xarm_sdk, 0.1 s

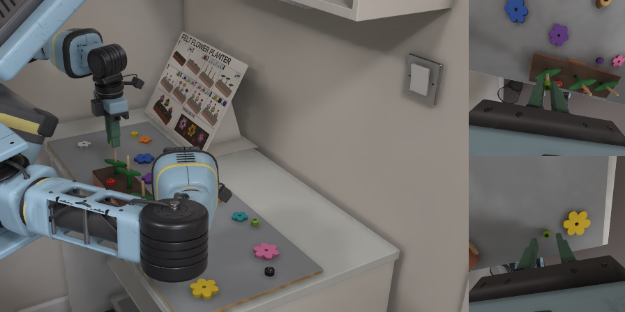R 379 -323 54, 0 0 -100, -17 -98 0, 36. L 462 89 143, 0 0 -100, -14 -99 0, 16. Base. Camera -214 -1161 784, 59 68 -44, 76 -65 1
right.set_servo_cartesian([379.2, -322.7, 54.4, 179.9, 0.2, -10.0])
right.set_gripper_position(281)
left.set_servo_cartesian([462.4, 88.8, 142.8, -180.0, 0.1, -8.2])
left.set_gripper_position(124)
base.move(0.0, 0.0, 0.0)

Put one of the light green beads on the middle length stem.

left.set_servo_cartesian([463.0, 87.5, 140.2, -180.0, 0.1, -8.2])
left.set_gripper_position(87)
base.move(0.0, 0.1, 0.0)
